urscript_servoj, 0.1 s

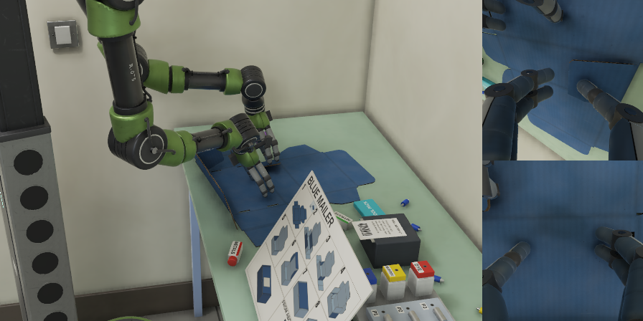R joints -20 -1 82 36 -53 87, 505 -39 22, 38 -5 -92, -2 -100 5, 76, tips 0 -48 145, 12 46 147, -12 46 146. L joints -17 17 67 -14 -76 -75, 578 34 52, 12 -49 -86, 17 87 -47, 27, tips 0 26 147, 12 -18 147, -12 -18 146. Torso joints 758. Base. Camera -297 -1551 1043, 39 79 -48, 90 -44 0
servoj([-0.3484, -0.0195, 1.4226, 0.6211, -0.9173, 1.5230]) # right
rq_move(100) # right
set_thumb([0.000, -0.048, 0.145]) # right
set_index([0.012, 0.046, 0.147]) # right
set_middle([-0.012, 0.046, 0.146]) # right
servoj([-0.2899, 0.2962, 1.1613, -0.2375, -1.3235, -1.3099]) # left
rq_move(200) # left
set_thumb([0.000, 0.026, 0.147]) # left
set_index([0.012, -0.018, 0.147]) # left
set_middle([-0.012, -0.018, 0.146]) # left
set_torso([0.758])
set_base([0.000, 0.000, 0.0000])

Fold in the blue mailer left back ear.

servoj([-0.3466, -0.0061, 1.3607, 0.6464, -0.8854, 1.4870]) # right
rq_move(104) # right
set_thumb([0.000, -0.051, 0.146]) # right
set_middle([-0.012, 0.035, 0.147]) # right
servoj([-0.2045, 0.2655, 1.3098, -0.2288, -1.4207, -1.4224]) # left
rq_move(209) # left
set_thumb([0.000, 0.021, 0.146]) # left
set_torso([0.757])
